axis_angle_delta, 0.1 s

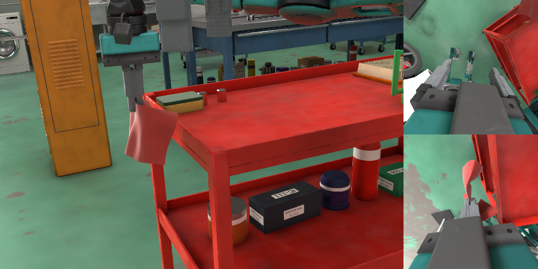R 634 -285 900, 3 0 -100, -78 -63 -2, 2. L 403 -74 1047, 0 0 -100, 0 -100 0, 94. Camera 215 338 1094, 40 -85 -33, -91 -40 -7

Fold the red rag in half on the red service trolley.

right position: 0.0 0.0 0.0; rotation: -0.61 0.79 -0.05 0.1; gripper: 0.0
left position: 0.0 0.0 0.0
